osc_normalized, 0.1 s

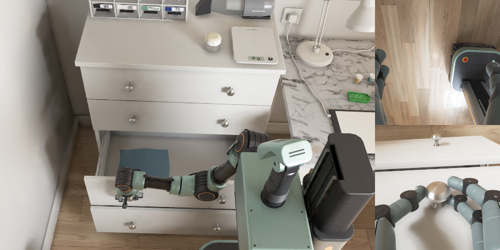R 521 -308 423, 0 -19 -98, 100 0 0, 21, tips 0 -22 145, 12 21 146, -12 11 147. L 411 361 853, 0 0 -100, 0 -100 0, 126, tips 0 75 145, 12 -74 147, -12 -74 147. Camera 332 582 2006, -3 -64 -77, -100 -1 4

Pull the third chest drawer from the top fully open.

[-0.001, 0.121, 0.000, 0.019, 0.002, 0.001, 0.89, 0.000, 0.000, 0.000, 0.000, 0.000, 0.000, 0.000, 0.000, 0.000, 0.000, 0.000, 0.000, 0.000, 0.000, 0.000, -1.00, 0.000, 0.000, 0.000, 0.000, 0.000, 0.000, 0.000, 0.000, 0.000]
